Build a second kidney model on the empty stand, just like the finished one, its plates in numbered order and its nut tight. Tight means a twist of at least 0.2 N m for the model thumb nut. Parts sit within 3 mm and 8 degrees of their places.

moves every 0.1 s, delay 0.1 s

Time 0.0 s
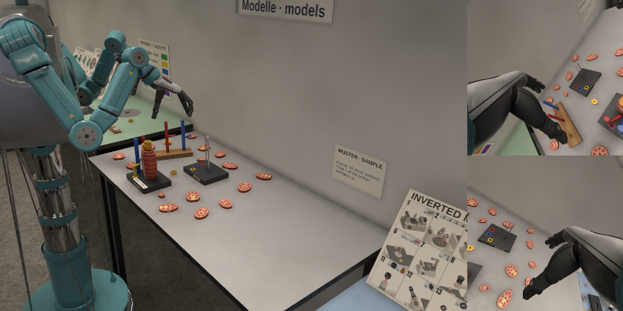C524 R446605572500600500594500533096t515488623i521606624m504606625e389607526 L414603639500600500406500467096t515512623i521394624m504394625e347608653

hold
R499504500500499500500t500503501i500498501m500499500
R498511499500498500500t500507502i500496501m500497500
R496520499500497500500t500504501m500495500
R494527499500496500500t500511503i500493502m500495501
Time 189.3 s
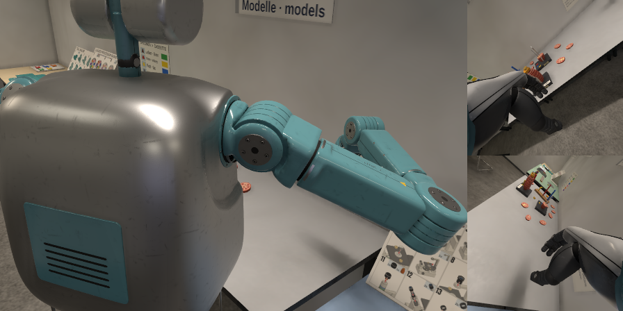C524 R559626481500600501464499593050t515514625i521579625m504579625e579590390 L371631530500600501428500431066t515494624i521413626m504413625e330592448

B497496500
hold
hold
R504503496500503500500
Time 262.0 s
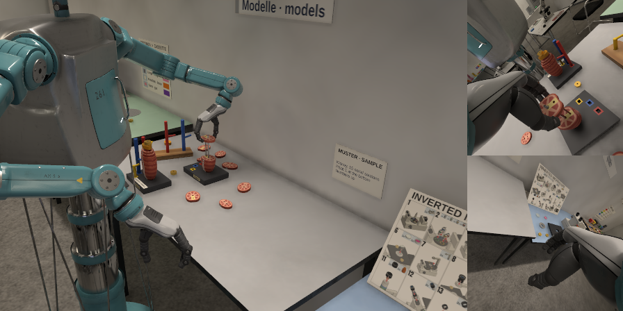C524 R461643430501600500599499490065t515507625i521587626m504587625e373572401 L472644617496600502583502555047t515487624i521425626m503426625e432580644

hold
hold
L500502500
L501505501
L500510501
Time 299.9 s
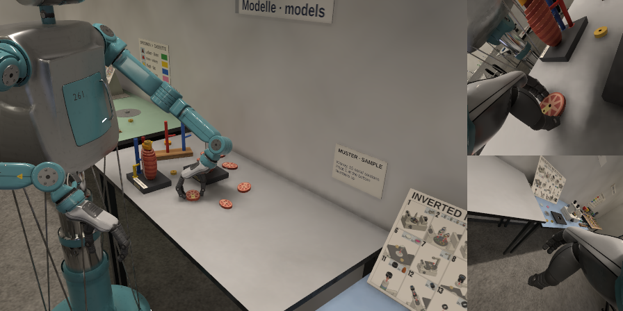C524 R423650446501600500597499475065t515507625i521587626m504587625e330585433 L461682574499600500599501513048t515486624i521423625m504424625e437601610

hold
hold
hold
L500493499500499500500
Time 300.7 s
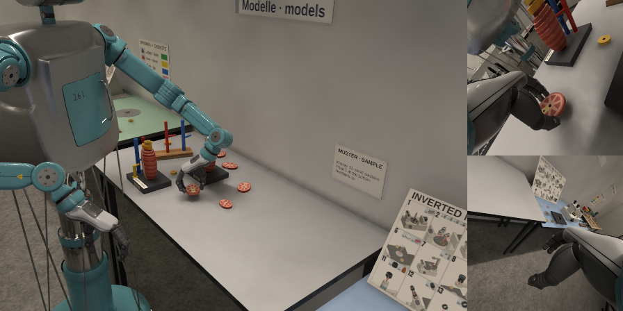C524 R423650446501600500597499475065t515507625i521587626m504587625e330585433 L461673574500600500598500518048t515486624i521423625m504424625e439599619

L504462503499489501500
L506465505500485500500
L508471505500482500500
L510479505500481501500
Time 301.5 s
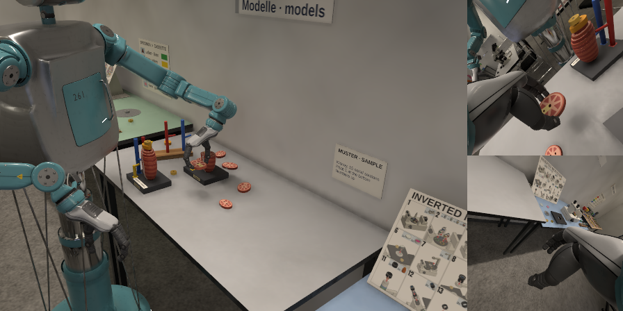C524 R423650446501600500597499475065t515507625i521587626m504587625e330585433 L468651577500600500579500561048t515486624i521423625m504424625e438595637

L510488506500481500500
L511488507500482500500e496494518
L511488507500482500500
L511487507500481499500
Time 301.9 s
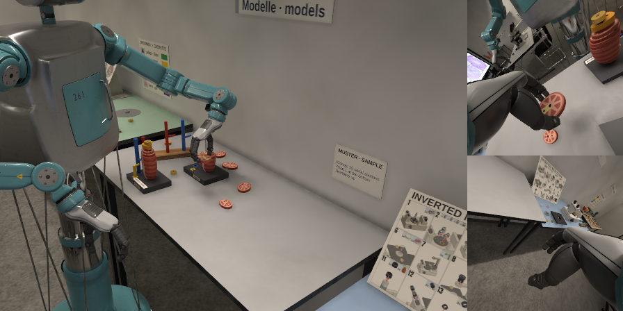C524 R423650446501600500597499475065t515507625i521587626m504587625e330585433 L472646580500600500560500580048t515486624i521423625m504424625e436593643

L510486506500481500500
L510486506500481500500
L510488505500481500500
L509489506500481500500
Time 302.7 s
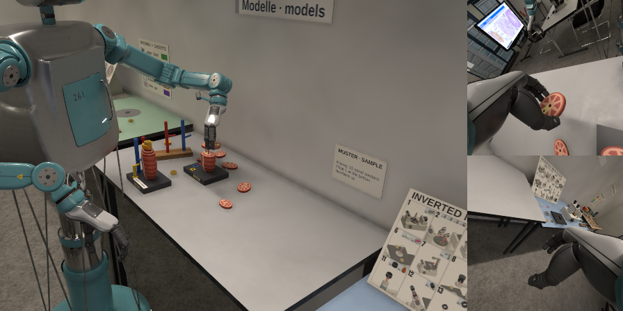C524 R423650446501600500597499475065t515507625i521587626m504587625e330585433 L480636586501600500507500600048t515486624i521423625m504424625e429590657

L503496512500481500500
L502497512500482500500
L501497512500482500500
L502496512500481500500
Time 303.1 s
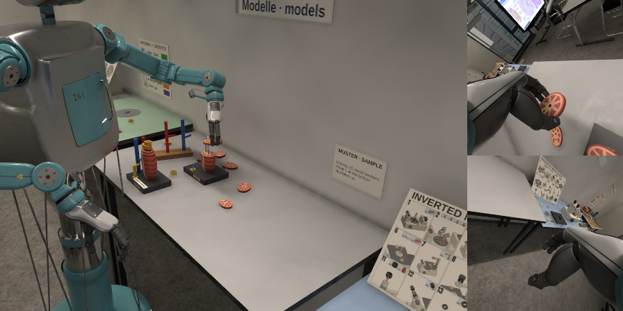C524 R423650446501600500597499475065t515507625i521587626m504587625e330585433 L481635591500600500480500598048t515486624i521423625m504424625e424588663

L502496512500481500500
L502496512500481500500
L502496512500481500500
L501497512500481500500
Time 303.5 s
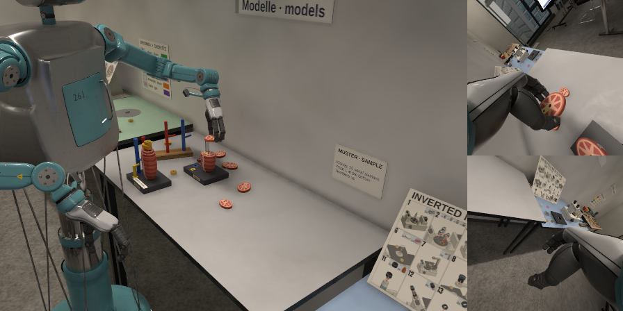C524 R423650446501600500597499475065t515507625i521587626m504587625e330585433 L482633596500600500453500588048t515486624i521423625m504424625e420585669

L501497512500481500500
L501497512500481500500
L501498511500481500500
L502497512500481500500
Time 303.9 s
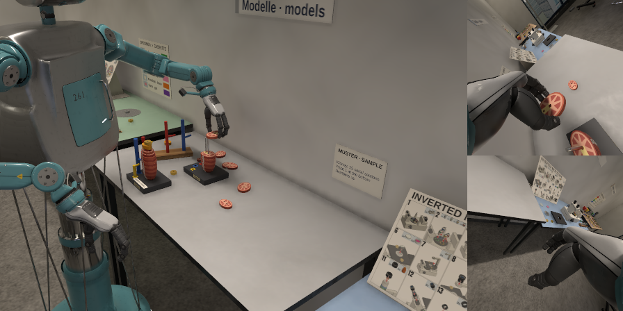C524 R423650446501600500597499475065t515507625i521587626m504587625e330585433 L482632602500600500430500572048t515486624i521423625m504424625e416583673

L502496512500481500500
L502496512500481500500
L502496511500481500500
L501497511500481500500
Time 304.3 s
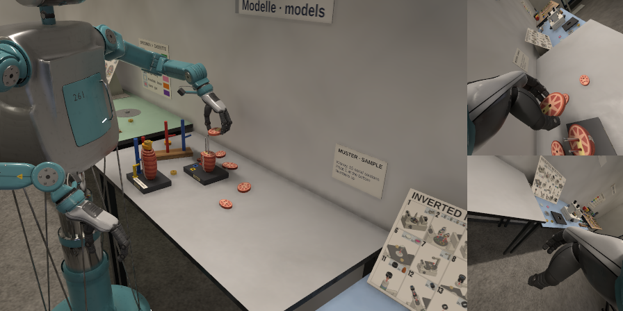C524 R423650446501600500597499475065t515507625i521587626m504587625e330585433 L483630607500600500413500549048t515486624i521423625m504424625e414583674

L501497511500481500500
L500497511500481500500
L499497510500481500500
L497498509500481500500
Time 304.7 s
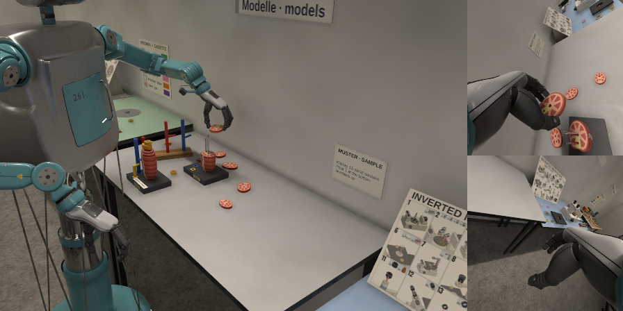C524 R423650446501600500597499475065t515507625i521587626m504587625e330585433 L483629611500600500404500526048t515486624i521423625m504424625e413584674

L495500508500481500500
L494500507500481500500
L493500506500481500500
L493501507501481500500t500486499i499510499m501506499e502506495
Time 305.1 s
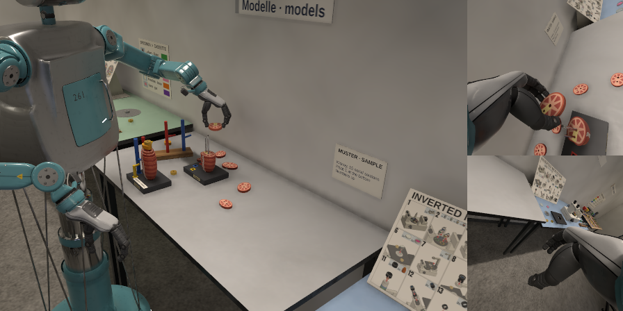C524 R423650446501600500597499475065t515507625i521587626m504587625e330585433 L481629615500600499400500495048t515486624i522423625m504424625e412587673

L493501507501481500500e502507494
L493500507500481500500
L493500506500482500500
L493500506500483500500
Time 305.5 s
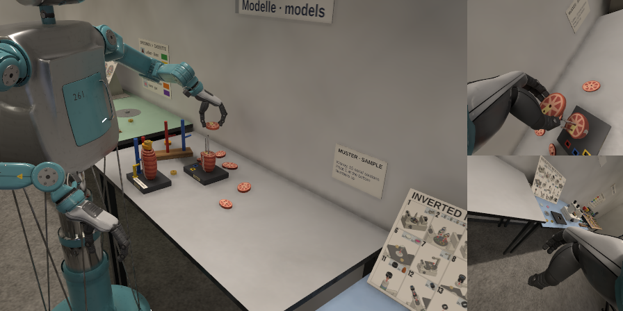C524 R423650446501600500597499475065t515507625i521587626m504587625e330585433 L478629618501600499406501467048t515487625i521424625m504424626e413591670

L494500506500484500500
L494500505501487500500
L495500503501490500500
L497500502500493500500
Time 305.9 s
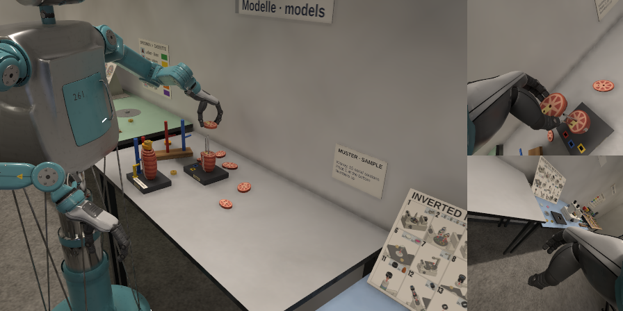C524 R423650446501600500597499475065t515507625i521587626m504587625e330585433 L475629620501600500415501448048t515487625i521424625m504424626e413594667

L499500501500496500500
hold
hold
L500503498500500501500
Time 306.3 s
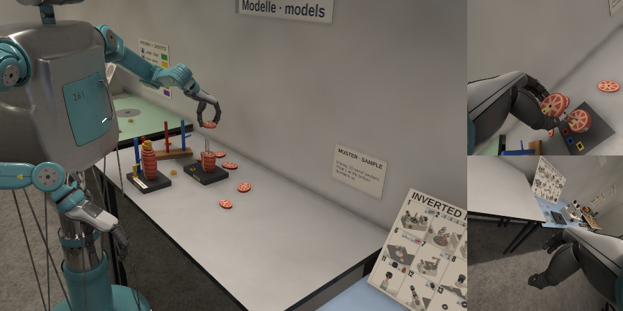C524 R423650446501600500597499475065t515507625i521587626m504587625e330585433 L475629620501600500418501443048t515487625i521424625m504424626e414595666

L499506496
L498509495500499500500
L498512495
L498512496499499500500
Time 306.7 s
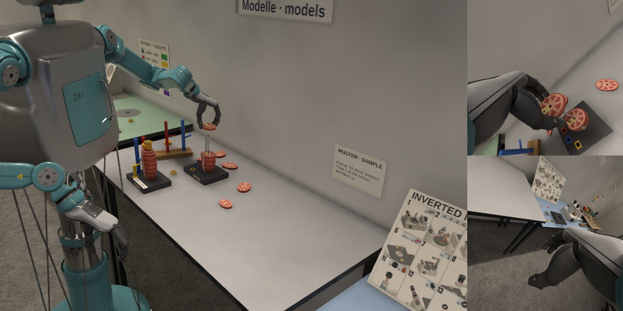C524 R423650446501600500597499475065t515507625i521587626m504587625e330585433 L474632619501600500418501443048t515487625i521424625m504424626e413597665

L498511497
L499509498
L500506499
L501503500
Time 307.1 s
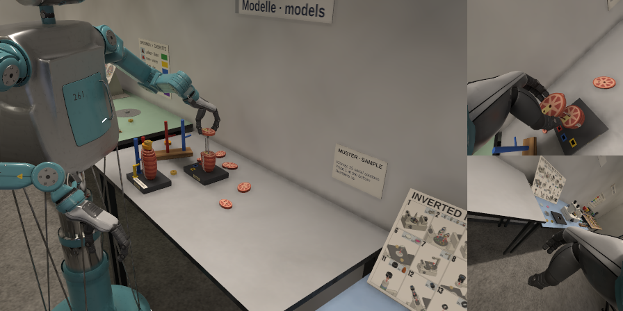C524 R423650446501600500597499475065t515507625i521587626m504587625e330585433 L474636618501600499419500442048t515487625i521424625m504424626e412598664

hold
L500501500
hold
hold
hold
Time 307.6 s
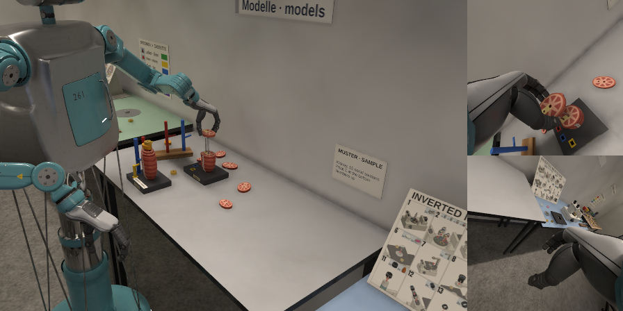C524 R423650446501600500597499475065t515507625i521587626m504587625e330585433 L474637618501600499419500442048t515487625i521424625m504424626e412599664

hold
L500500500500501500500
L500501500
hold
L500502500
L500502500t502485498i499508499m500505499
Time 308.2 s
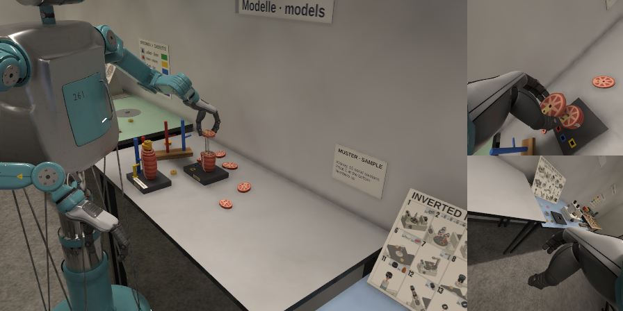C524 R423650446501600500597499475065t515507625i521587626m504587625e330585433 L474637618501600499418500443048t515487625i521424625m504424626e412599664

hold
L500501500
hold
L500502501
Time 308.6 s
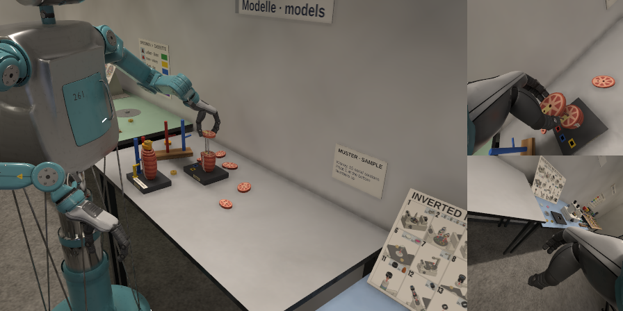C524 R423650446501600500597499475065t515507625i521587626m504587625e330585433 L474638618501600499418500443048t516487625i521423626m504424626e412599664

hold
hold
hold
L500503500500501500500t499486498i500509498
L500506500500502500500
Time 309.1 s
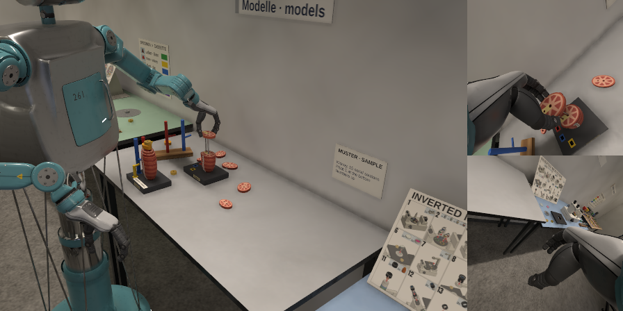C524 R423650446501600500597499475065t515507625i521587626m504587625e330585433 L474639618501600499418500443048t516487625i521424626m504424626e411599664

L500507499
L500505499
L500504499
L500503500
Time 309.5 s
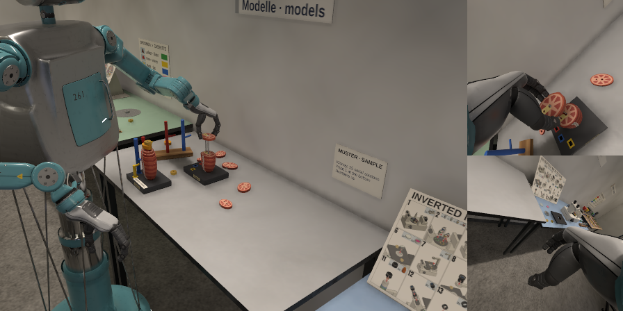C524 R423650446501600500597499475065t515507625i521587626m504587625e330585433 L474641618501600499417500444048t515487625i521424625m504424626e411599664

L500503500
L500502500
L500502500
L500502500
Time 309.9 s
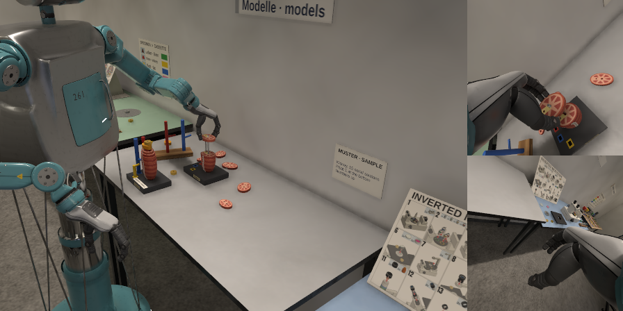C524 R423650446501600500597499475065t515507625i521587626m504587625e330585433 L474642618501600499417500444048t515487624i521424625m504424626e411599664

L500502500
hold
hold
hold
L500503500
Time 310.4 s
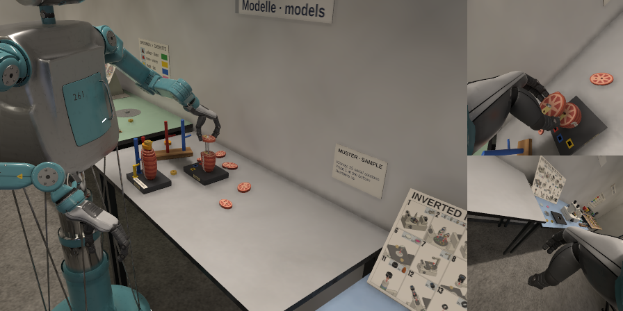C524 R423650446501600500597499475065t515507625i521587626m504587625e330585433 L474643618501600499417500444048t515487624i521424625m504424626e410600664

L500507500
L499512500
L499515500e497501501
L500518500t502485498
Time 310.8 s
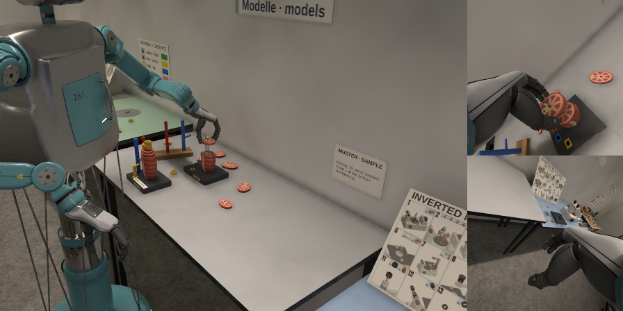C524 R423650446501600500597499475065t515507625i521587626m504587625e330585433 L474647618501600499417500444048t515487624i521424625m504424626e409600664

L501520500
L500519500
L500517500
L500513500
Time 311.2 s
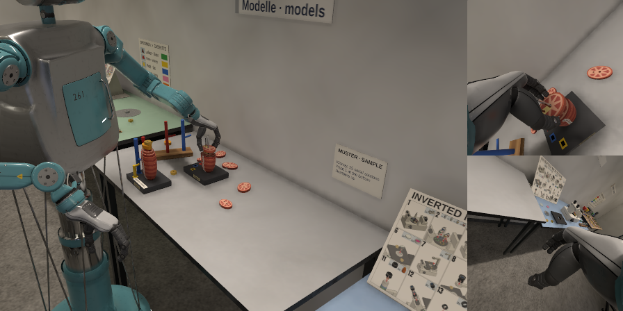C524 R423650446501600500597499475065t515507625i521587626m504587625e330585433 L474655618500600499417500444048t516487624i521424625m504424626e408603662

L500508500
L500503500
hold
hold
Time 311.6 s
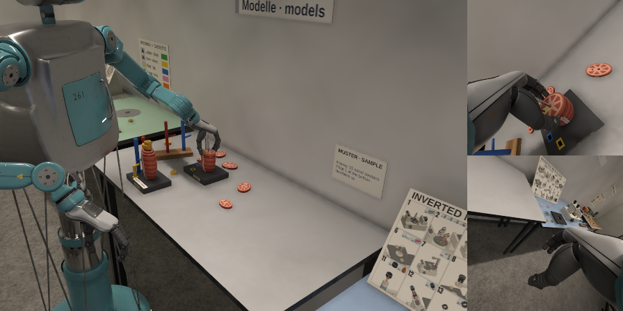C524 R423650446501600500597499475065t515507625i521587626m504587625e330585433 L474657618501600499417500444048t516487624i521423625m504424626e408603662

Lt500493499i500504499m500503499
L500500500t501500500i500501500m500501500
Lt500501500i500499500m500499500
Lt500501500i500498500m500498500
Lt500501500i500498500m500497500
Lt500502500i500497500m500497500
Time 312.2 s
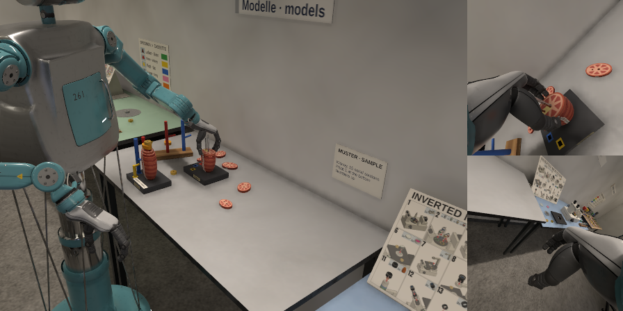C524 R423650446501600500597499475065t515507625i521587626m504587625e330585433 L474657618501600499417500444052t516489624i521421625m504422626e407603662

Lt500507500i500492500m500490500
Li500491500m500490500
Lt499504500
hold
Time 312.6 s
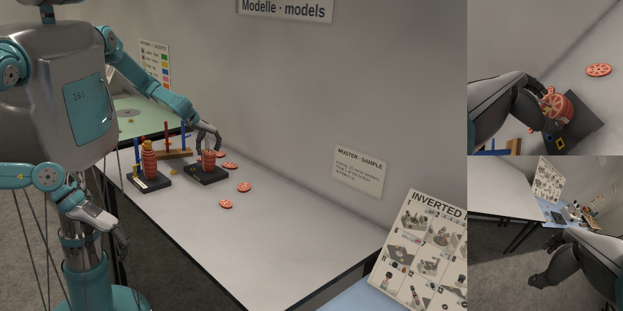C524 R423650446501600500597499475065t515507625i521587626m504587625e330585433 L474657618501600499417500444068t516495624i521413625m504412626e407603662

hold
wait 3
L500497500
L500491500
L500483500
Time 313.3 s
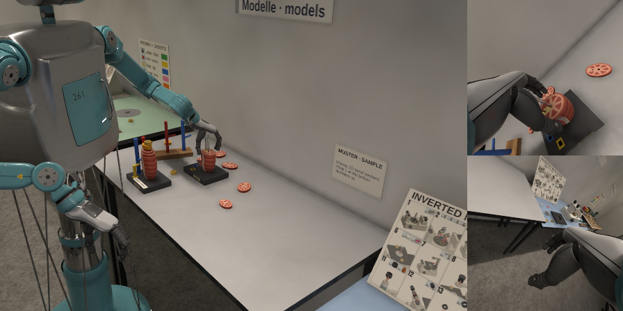C524 R423650446501600500597499475065t515507625i521587626m504587625e330585433 L474656618501600499417500444069t515495624i521412625m504411626e408603662

L500477500
L500473499
L500469500501501500500
L499468500e510490504
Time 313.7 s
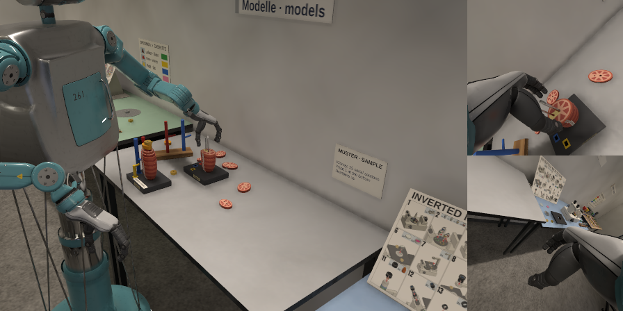C524 R423650446501600500597499475065t515507625i521587626m504587625e330585433 L474644617501600499417500445069t515495624i521412625m504411626e410600664

L499471500501500501500e510490503
L500477501e508493501
L501483501
L500490500
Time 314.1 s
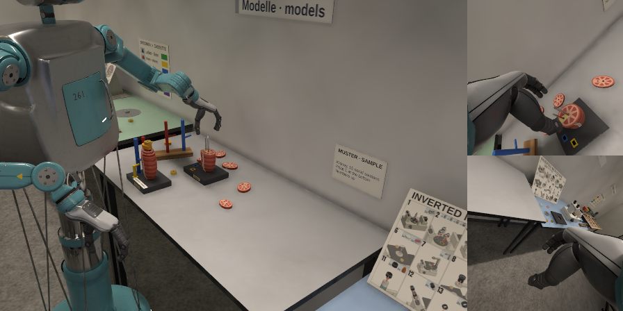C524 R423650446501600500597499475065t515507625i521587626m504587625e330585433 L474634618500600500417500445069t515495624i521412625m504411626e413597665

hold
L500499500
hold
hold
L502500501500503500500i500499501
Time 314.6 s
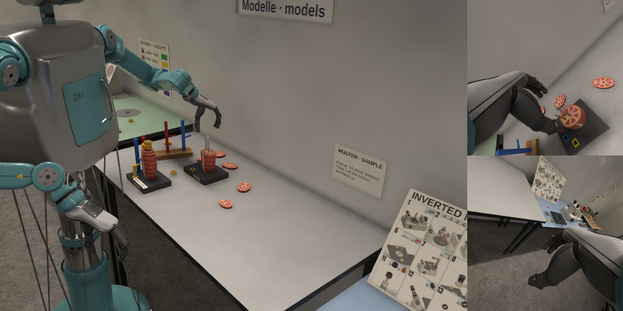C524 R423650446501600500597499475065t515507625i521587626m504587625e330585433 L474633618500600500417500445069t515495624i521412625m504411626e413597665

L504500503500506500500t500501500i500498501m500498500
L505500506500509500500i500498500
L507501508500512500500t500503500i500498500m500497500
L508501509500515500500t500502500
